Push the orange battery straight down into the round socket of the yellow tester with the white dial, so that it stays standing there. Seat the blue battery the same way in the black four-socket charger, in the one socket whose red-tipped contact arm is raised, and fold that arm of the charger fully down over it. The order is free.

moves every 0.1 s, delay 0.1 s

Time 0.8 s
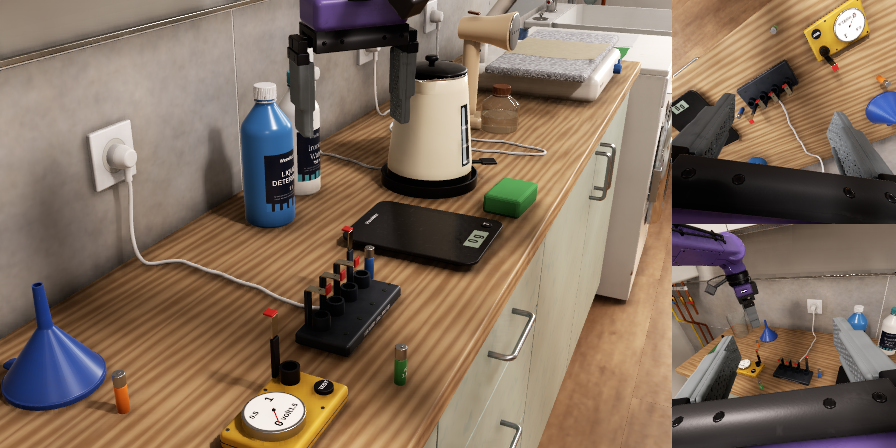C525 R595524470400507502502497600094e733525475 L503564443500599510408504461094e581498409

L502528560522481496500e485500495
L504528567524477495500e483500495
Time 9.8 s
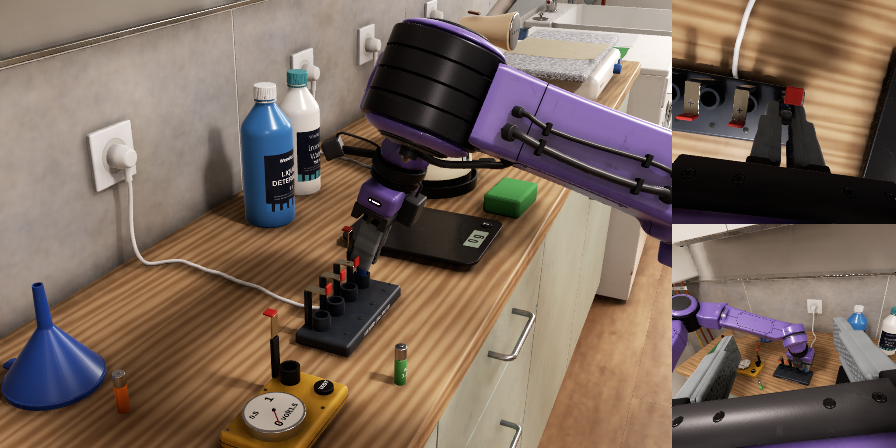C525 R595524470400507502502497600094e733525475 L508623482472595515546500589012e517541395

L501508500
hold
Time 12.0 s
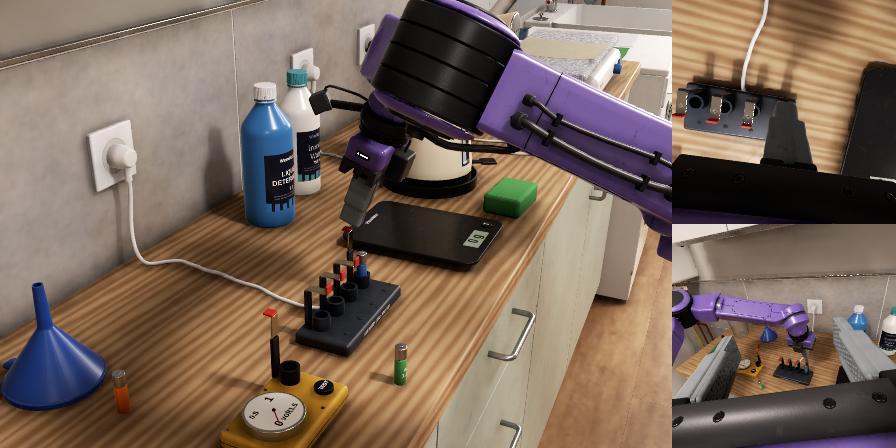C525 R595524470400507502502497600094e733525475 L500607485470594515545500589000e519537396

L479512511
L494517503
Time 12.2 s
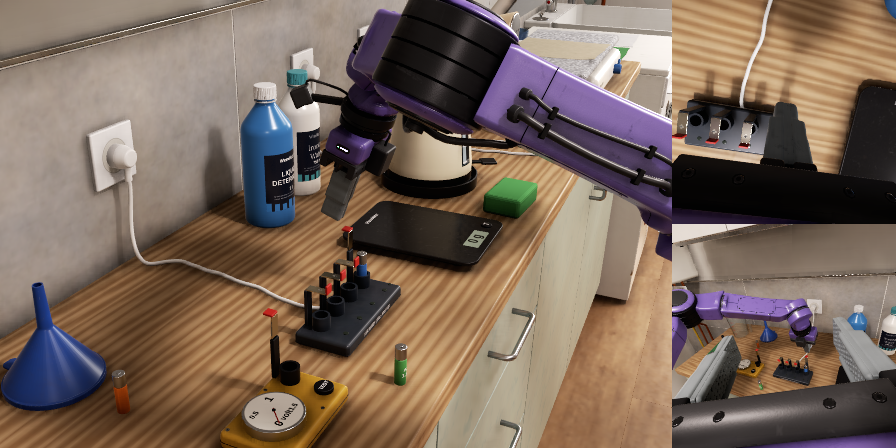C525 R595524471400507502502497600094e733525475 L496608488470594514545501589000e520537398

L507515496
L515509492
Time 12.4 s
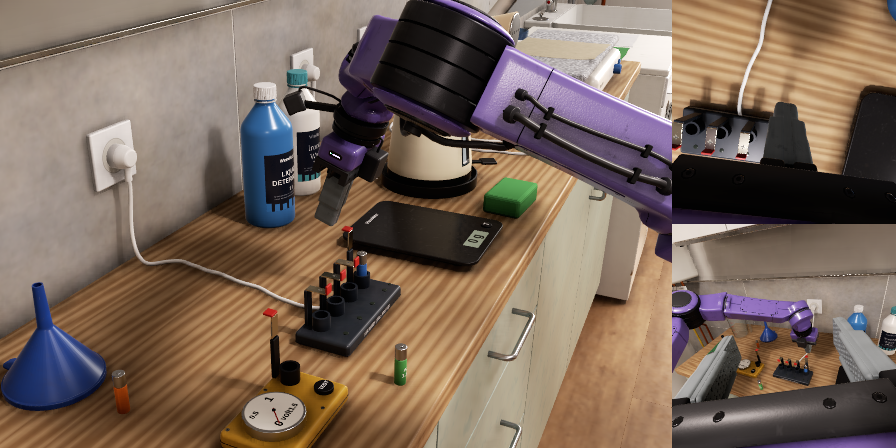C525 R595524470400507502502497600094e733525475 L496611488470594514545501589000e519538399

L520504490
L522502489
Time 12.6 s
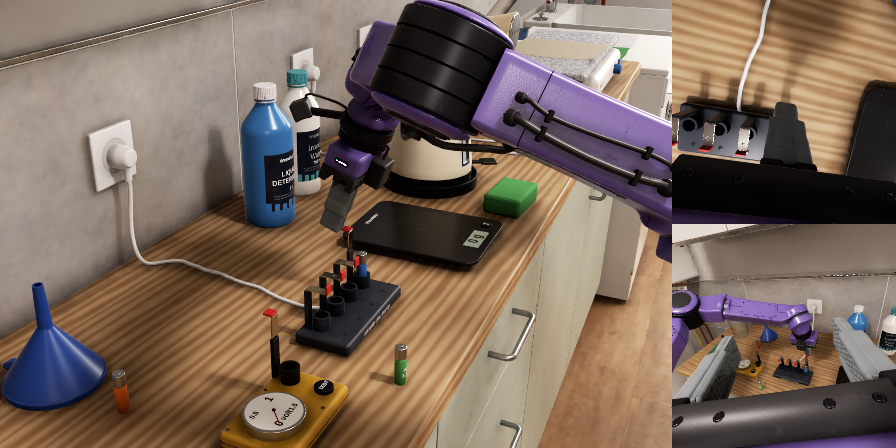C525 R595524470400507502502497600094e733525475 L499612486470594515545500589000e519538397

L522501489
L521501489
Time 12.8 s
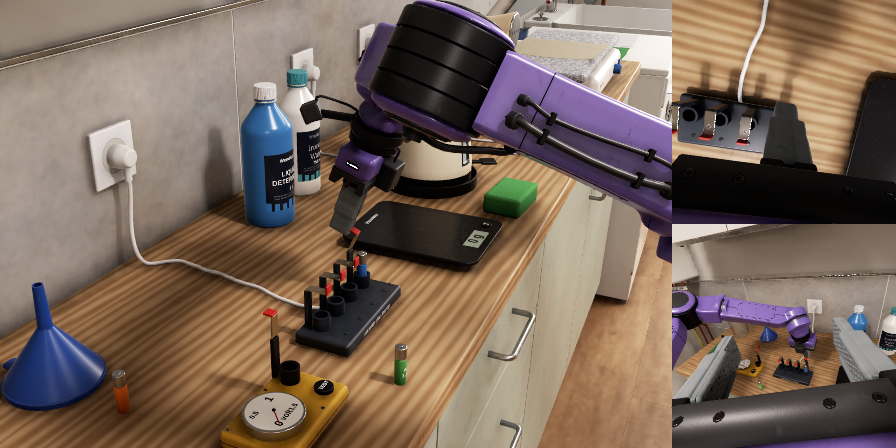C525 R595524470400507502502497600094e733525475 L502612485470594515545500589000e519538396

L519502490
L516505491
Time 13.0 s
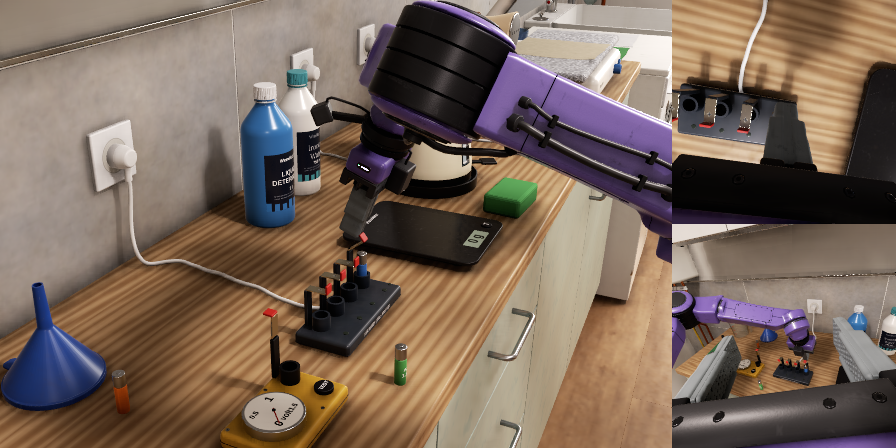C525 R595524470400507502502497600094e733525475 L505612483470594515545500589000e519538394

L512508494
L507510496
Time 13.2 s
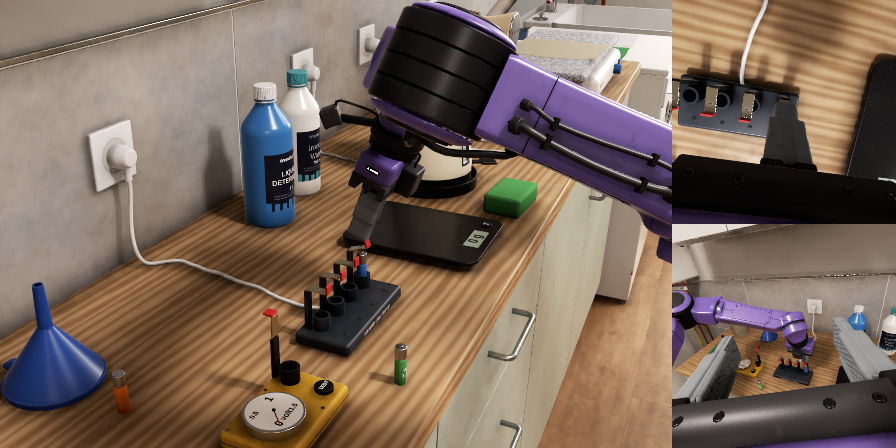C525 R595524470400507502502497600094e733525475 L507613482470594515545500589000e518538393

hold
hold
